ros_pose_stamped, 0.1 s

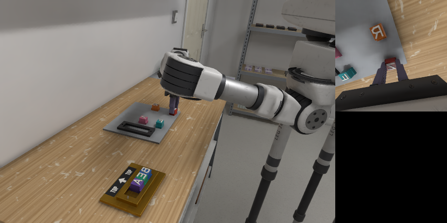R 477 -402 31, 1 0 -100, -67 -74 0, 25. Camera 793 485 463, -28 -86 -43, -96 27 9
pose: {position: {x: 0.4766, y: -0.4017, z: 0.0308}, orientation: {x: -0.933, y: 0.360, z: -0.003, w: 0.001}}
gripper: {position: 0.0251}

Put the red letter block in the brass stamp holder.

pose: {position: {x: 0.4765, y: -0.4017, z: 0.0407}, orientation: {x: -0.933, y: 0.359, z: -0.003, w: 0.001}}
gripper: {position: 0.0192}
